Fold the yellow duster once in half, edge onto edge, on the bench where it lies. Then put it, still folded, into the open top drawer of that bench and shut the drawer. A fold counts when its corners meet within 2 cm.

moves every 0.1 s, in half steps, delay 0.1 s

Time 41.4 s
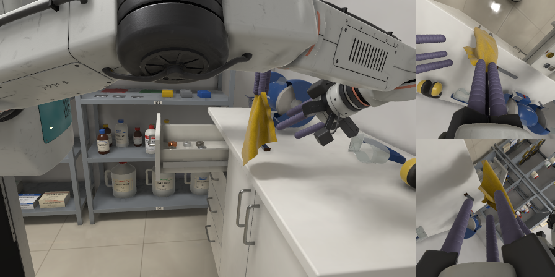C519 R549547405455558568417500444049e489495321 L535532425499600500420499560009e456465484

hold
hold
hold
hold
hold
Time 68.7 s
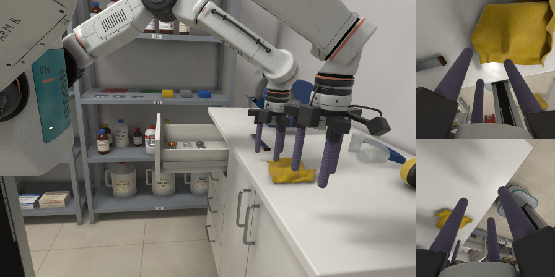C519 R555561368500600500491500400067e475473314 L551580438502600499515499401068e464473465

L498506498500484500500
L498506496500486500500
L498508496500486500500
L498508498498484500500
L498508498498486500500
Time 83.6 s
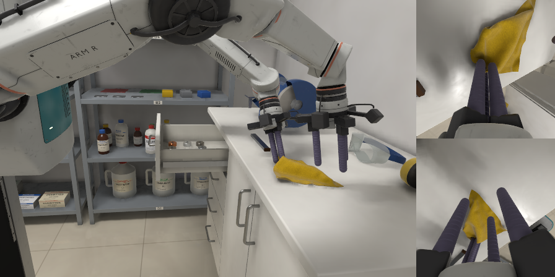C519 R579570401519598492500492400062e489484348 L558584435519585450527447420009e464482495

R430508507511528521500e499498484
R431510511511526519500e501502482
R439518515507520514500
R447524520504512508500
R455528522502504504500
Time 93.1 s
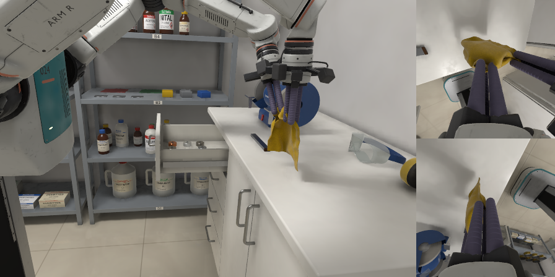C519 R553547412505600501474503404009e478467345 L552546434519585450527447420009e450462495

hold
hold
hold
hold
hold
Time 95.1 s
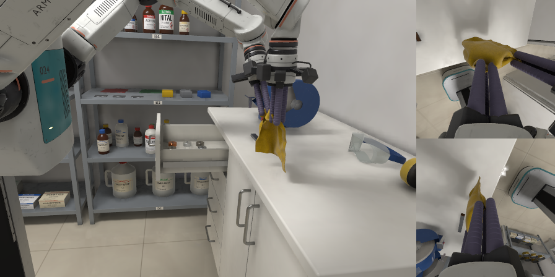C519 R543548411505600501474503404009e474462339 L542547432519585450527447420009e443457497

R496514500 L496514498
R506518500500500498500 L506518500500500498500
R516520503 L514520503500500496500
R520520503502500496500 L520520503500500496500
R524520503502500494500 L524520503502500494500
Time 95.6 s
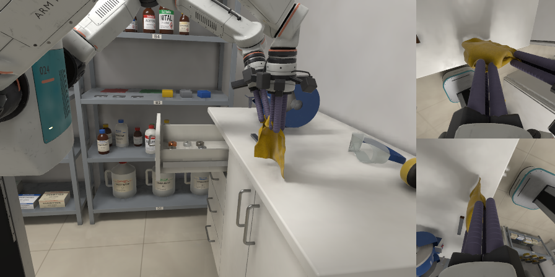C519 R546553411507600502474503404009e476464340 L544553433520584450526447420009e446460498

R528520503502500492500 L528520503502500494500
R530520505500500494500 L530520505500500494500
R532520505500500494500 L532520505500500494500
R532524505500500494500 L534522506500498494500
R532524505502500492500 L532524505500498494500
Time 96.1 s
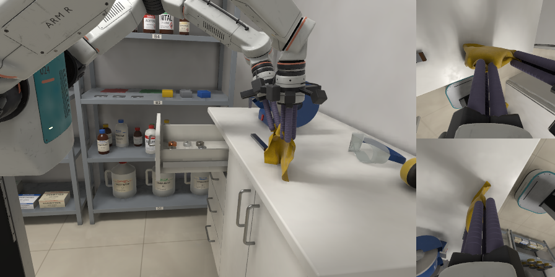C519 R555560413512599502474505404009e480469344 L554559434524584451524446419009e452466496

R532524505 L532524505502500494500
R532522503500500494500 L532522503502500494500
R532524503500500494500 L532524503500500494500
R532524505502500494500 L530526505500500494500
R530526505502500494500 L530526505500498494500
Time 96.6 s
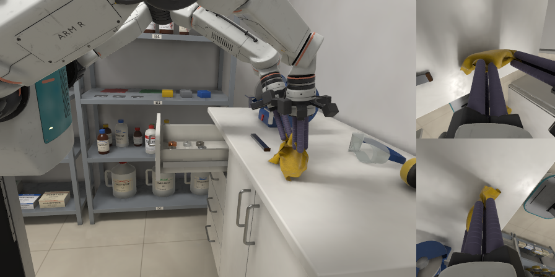C519 R563566414516599503474507404009e483474347 L562566435528583452521446419009e458472495

R530526505500500494500 L530526505500498494500
R530524505500500494500 L530524505500500494500
R530522503 L530522505
R528518503502500496500 L528518505502500496500
R526514505502500496500e515536513 L526514503
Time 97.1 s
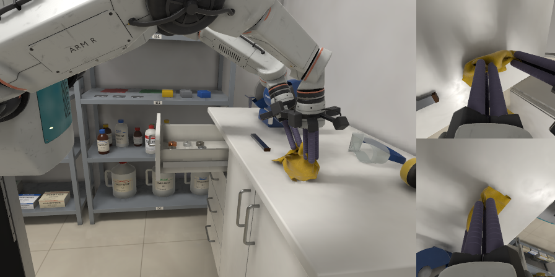C519 R573574415519598504475509404009e487481351 L571573437531582452519445419009e463480494

R522508503500500496500e513532515 L522510503500498496500
R520508503500500496500e511530517 L520506503
R514504503 L514504503500500498500
R508502500 L508502500
hold
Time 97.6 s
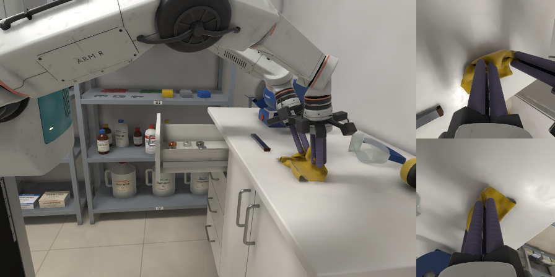C519 R579577416522597504475510404009e490488354 L577576438533582453518445418009e467487491

hold
R496498500
hold
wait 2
R496494498 L496494500
R492486498 L492486500
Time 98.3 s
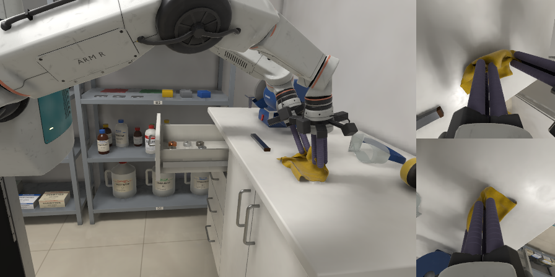C519 R579577416522597504475510404009e490488354 L577576438533582453518445418009e467487491

R488474497 L488476497
R484466497 L484466497
R482462495 L482460497
R482458495 L482458497e490484506
R480458495 L480458495e490484508
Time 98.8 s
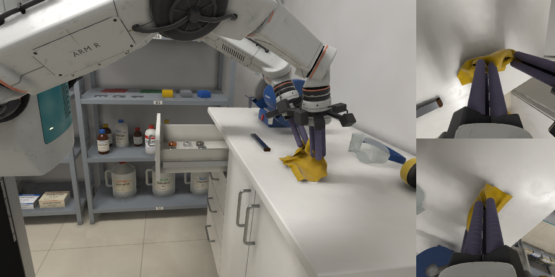C519 R576569416522597504475510404009e487481351 L574568438533582453518445418009e463480493

R478458497 L478458495
R474460497 L474460497
R470460495 L470460497
R468460493 L468460495
R468462493 L466462492
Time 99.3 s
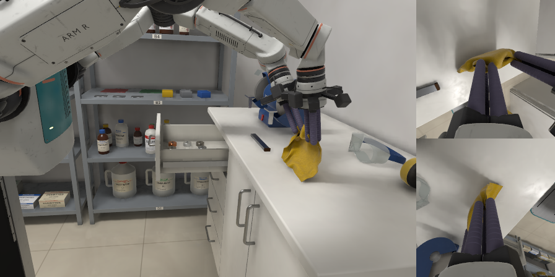C519 R570559415523597504475510404009e483474348 L569559437533582453518445418009e458473495

R464466494 L466466492
R462472494 L464470494
R458478492e487484481 L458478494
R454484492e487486479 L454484492
R452490492 L452490492
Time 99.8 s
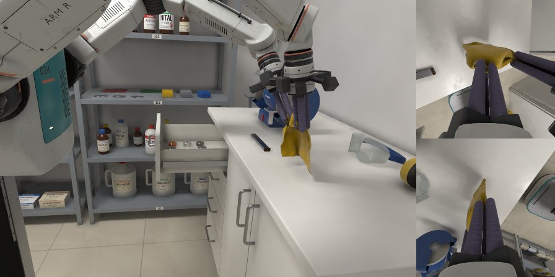C519 R561551413523597504475510404009e477466343 L559550435533582453518445418009e450464496

R452492492 L452492494
R454494492 L454496492
R458498492 L456498492
R462500492 L460500492
R464502494 L466502494
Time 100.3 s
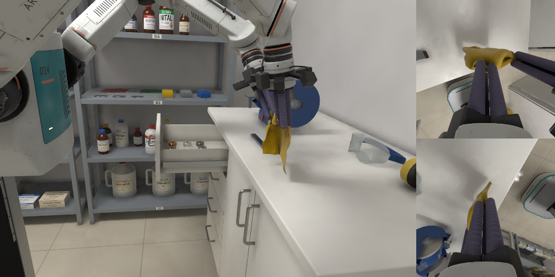C519 R547549411522597504475510404009e470459336 L546549433533581453518445418009e441456499

R470506497 L472504497
R478508497 L478508497
R488510497 L488512497
R496514498 L496514498
R506514500 L504514500
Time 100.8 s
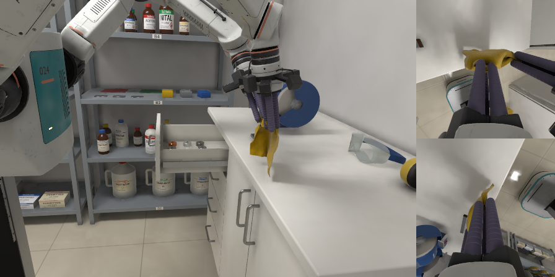C519 R542552411522597504475510404009e469458335 L540552432533582453518445418009e439455500

R512512503 L512512503
R518510503 L518510503
R522508503 L522508503
R526506503 L526504503
R528504505 L530504505
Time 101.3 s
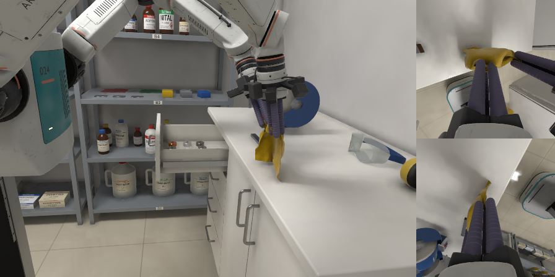C519 R546555411522597504475510404009e472460337 L545555433533582453518445418009e443458499

R530504505 L530504505
R532502505 L532504505
R532502505 L532502503
R532502505 L532500503
R532502503 L532500505
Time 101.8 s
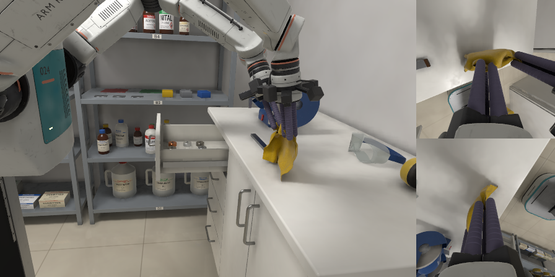C519 R555557413522598504475510404009e476465341 L554557434533582453518445418009e449463498

R532500503e523530515 L532500505
R532500505e523530517 L532500505
R532500505e521528521 L532502505
R530500505 L530500503
R526500503 L524500503
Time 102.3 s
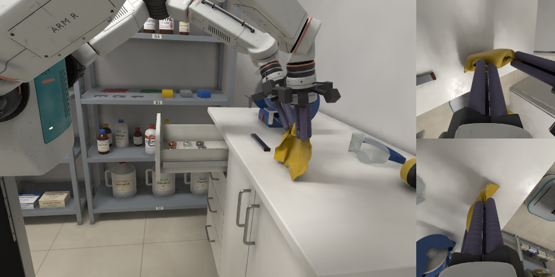C519 R566558414522598504475510404009e482472346 L564558436533582453518445418009e456470495

R518500501 L516498503
R510498500 L510498502
hold
hold
R498498500
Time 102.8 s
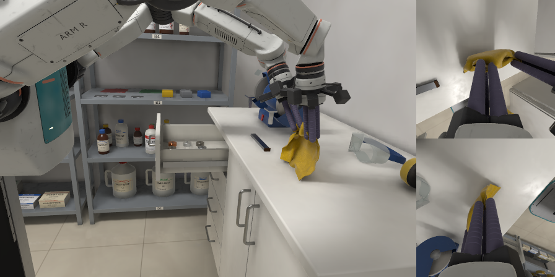C519 R570558415522597504475510404009e483474348 L568558437533582453518445418009e458472494

R498498500
hold
hold
R500500500 L500502500
R506506500 L506506500
R512512503 L512512501
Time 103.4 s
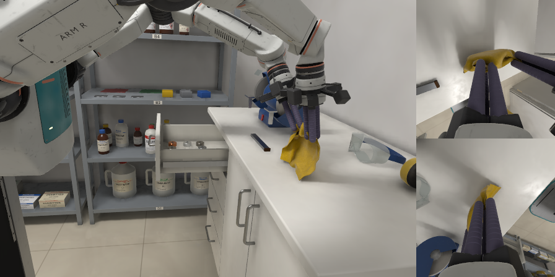C519 R570558415522597504475510404009e483474348 L569558437533582453518445418009e458472494

R518518503 L518516501
R520520503 L520518501
R520520503 L520520503
R516522503 L516520503
R512522503 L514522503
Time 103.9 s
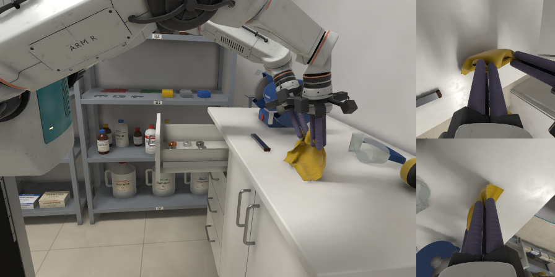C519 R576564416522598504475510404009e486480352 L574564437533582453518445418009e462478492

R510522500 L510524502
R510524500500500498500 L508524500
R506524500 L506524500
R502524500 L504524500
R500522498 L500522500
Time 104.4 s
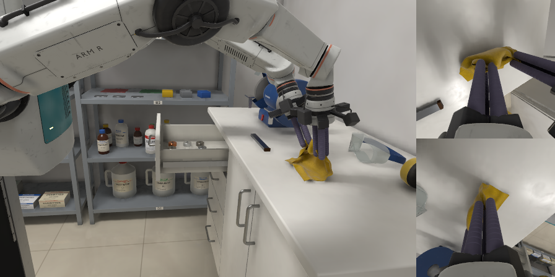C519 R579571417522597504475510404009e489485354 L578571438533582453518445418009e466484491

R498520498 L498518500
R496514500 L496512500
R496508500 L496508500
hold
L498500500
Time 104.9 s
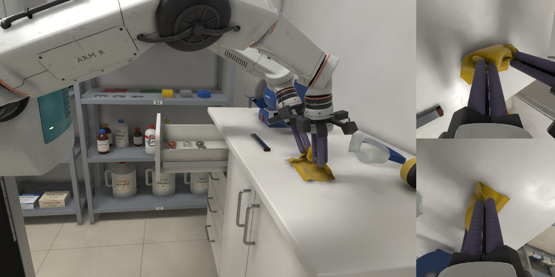C519 R579576417522597504475510404009e489487355 L578576438533582453518445418009e467486491

hold
hold
R498498500 L496498502
L496498506
L496496510
R498498502 L495496512
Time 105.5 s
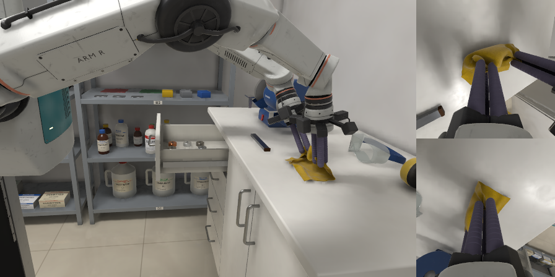C519 R579576417522597504475510404009e490487355 L577576439533582453518445418009e467486492

L495498514
R496498502 L495498516
L495498516
L495498514
R498496500 L496498510
